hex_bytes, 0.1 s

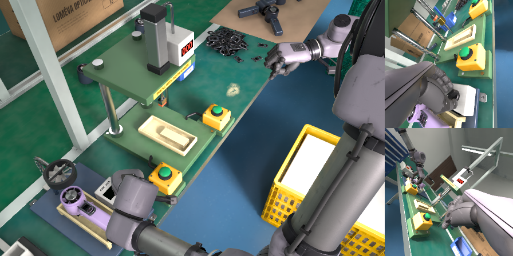R 238 656 793, -62 79 -1, -76 -59 -27, 0, tips 30 74 64, 19 32 118, 5 44 74, -11 40 66, -27 38 60. L -155 763 418, -20 98 -4, 20 0 -98, 25, tips 15 -26 125, 22 -67 125, 5 -65 125, -11 -40 66, -27 -37 59. Base. Camera 838, 0 75 66, 100 0 0

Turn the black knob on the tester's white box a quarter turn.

800800800800800800FFF80D800800800800800800800800800800800800800800800800800800800800D408007EF8007FE811800800814800800800800800800800800800800
